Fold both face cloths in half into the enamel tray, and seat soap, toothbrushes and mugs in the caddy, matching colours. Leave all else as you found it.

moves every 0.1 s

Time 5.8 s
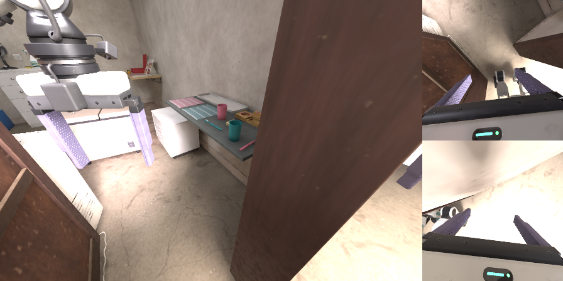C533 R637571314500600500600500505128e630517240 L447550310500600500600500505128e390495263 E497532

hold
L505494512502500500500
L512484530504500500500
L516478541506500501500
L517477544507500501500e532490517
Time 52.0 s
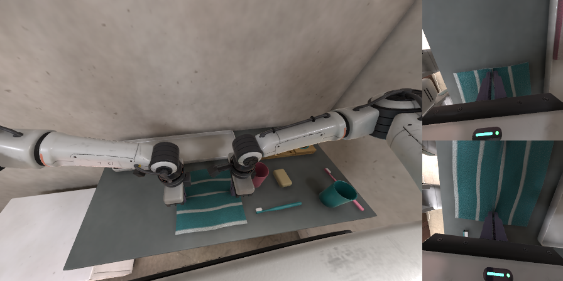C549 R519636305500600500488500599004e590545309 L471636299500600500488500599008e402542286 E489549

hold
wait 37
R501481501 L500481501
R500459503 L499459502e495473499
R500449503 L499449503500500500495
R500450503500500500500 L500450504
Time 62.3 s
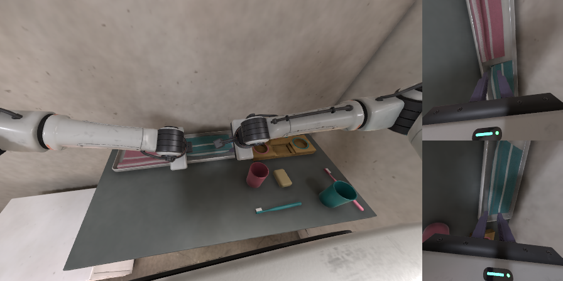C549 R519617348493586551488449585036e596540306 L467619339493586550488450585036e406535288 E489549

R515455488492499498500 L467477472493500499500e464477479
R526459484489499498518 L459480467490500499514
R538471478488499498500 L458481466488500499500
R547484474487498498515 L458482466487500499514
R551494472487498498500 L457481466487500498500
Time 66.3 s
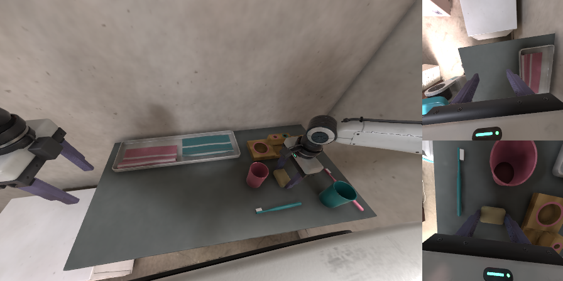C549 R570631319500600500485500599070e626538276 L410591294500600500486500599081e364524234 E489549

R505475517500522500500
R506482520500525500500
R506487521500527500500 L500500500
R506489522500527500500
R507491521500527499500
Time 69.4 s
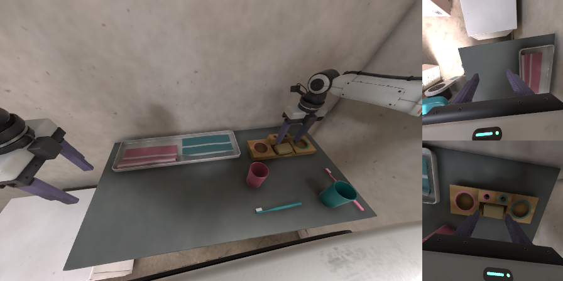C549 R581617354500600500599500513085e616534290 L410591294500600500486500599081e364524234 E489549

hold
hold
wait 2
R501511499500499500497
R502521499500499500495
R502522499500499500500
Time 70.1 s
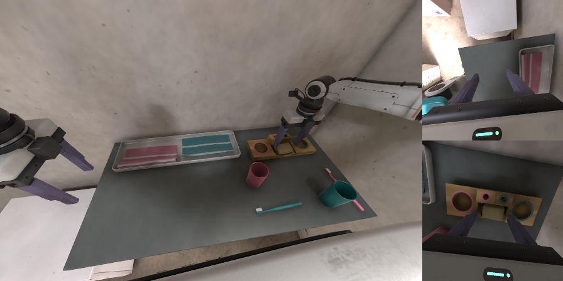C549 R582623354500600500599500514089e616536290 L410591294500600500486500599081e364524234 E489549

R501518500
R500514500
R500511500
R500506500
hold
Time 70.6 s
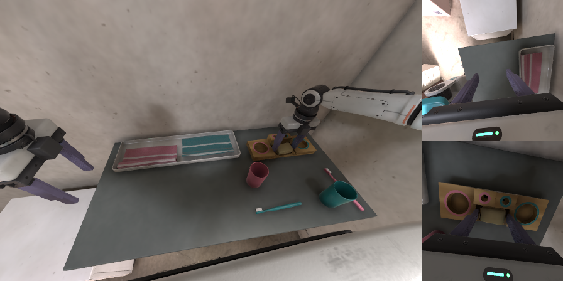C549 R582629354500600500599500515084e615539291 L410591294500600500486500599081e364524234 E489549

hold
R500500500500500500460
R501500500500500500460
R500500500500500500460
hold
R500500500500500500460
R500500500500500500490
R500500499500500500490
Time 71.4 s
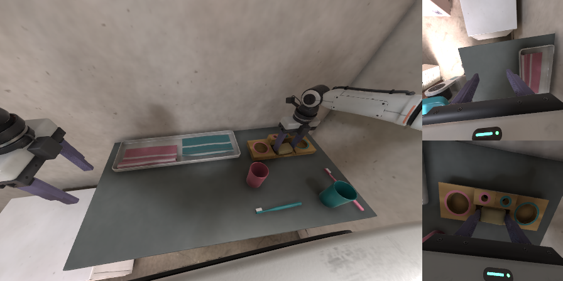C549 R582629354500600500599500515072e615539291 L410591294500600500486500599081e364524234 E489549

R500500499500500500490
hold
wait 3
R499499501500500500507
R498499501500501500500
R498501502
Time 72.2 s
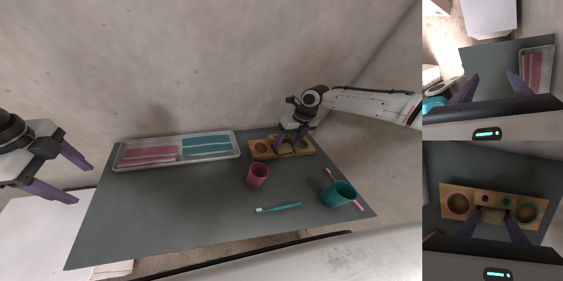C549 R581629354500600500599500514072e615539291 L410591294500600500486500599081e364524234 E489549

R499503501
R500505501
R500506501
R500507501
hold
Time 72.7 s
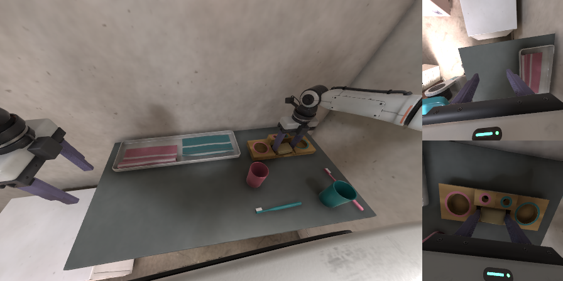C549 R581630354501600500599499513072e615539292 L410591294500600500486500599081e364524235 E489549

R500507500500500501507
hold
hold
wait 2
R499502500500500500490
R499499500
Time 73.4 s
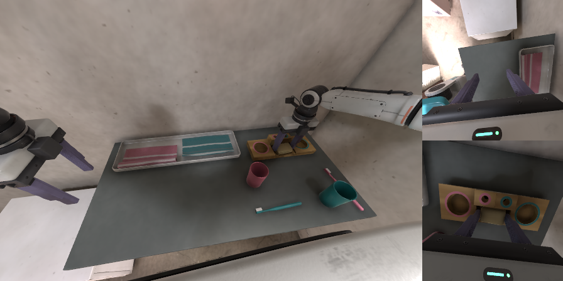C549 R581630354500600500599500513072e615539291 L410591294500600500486500599081e364524234 E489549

R499499500499500503500
R499500501499500505500
R499501501500500505500
R500502500500500505510
R500501500500500503505
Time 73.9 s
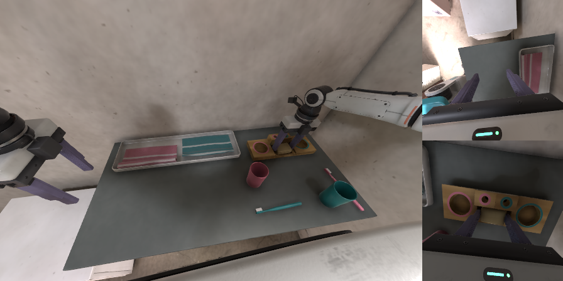C549 R581630354493600499599507513072e616540290 L410591294500600500486500599081e364524234 E489549

R500500500500500501500
hold
hold
hold
hold
hold
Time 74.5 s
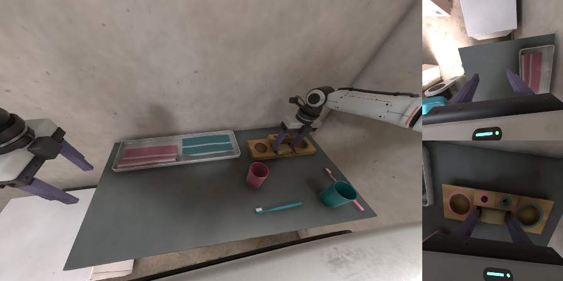C549 R581630354492600499599508513077e616540290 L410591294500600500486500599081e364524234 E489549

R500486499
R503474496499499500494e505488496
R517480484494499499500
R530493471490498497480
R537500463487497496500
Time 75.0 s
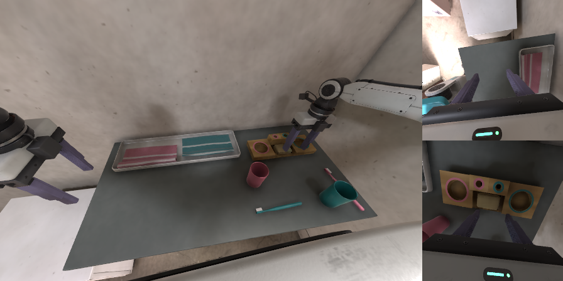C549 R590622345495599489599507515065e619536286 L410591294500600500486500599081e364524234 E489549

R540502460484496495466
R541503459483496494500
R542502459482496494493
R542502459483496494500
R541502460484496494500e503500497
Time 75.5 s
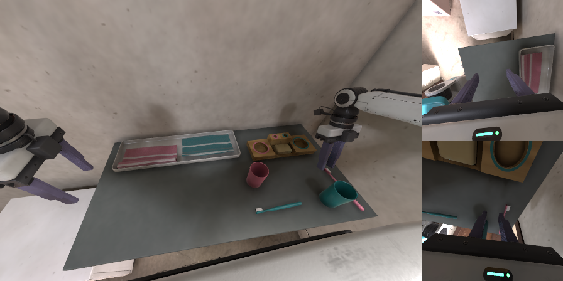C549 R613623322506591458598503521035e623538281 L410591294500600500486500599081e364524234 E489549

R541501461485497494500
R538500465487497494500
R523501478492498496500
R507500493
hold
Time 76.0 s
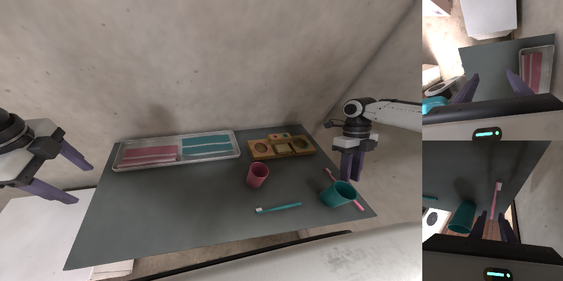C549 R626624310513583445597500524035e624538278 L410591294500600500486500599081e364524234 E489549

hold
hold
hold
R500513501500499500500
R500525501500497500500
R500525500
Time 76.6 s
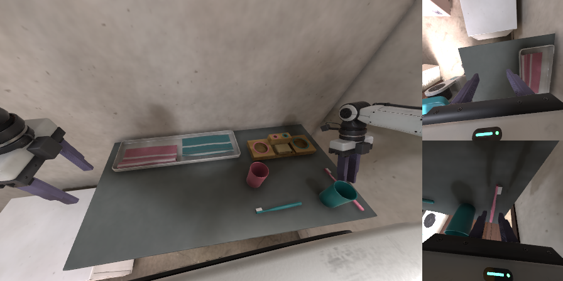C549 R626629310515582445597500526035e623540280 L410591294500600500486500599081e364524234 E489549

R500518500
R500510500
hold
hold
hold
R500500500500500500465
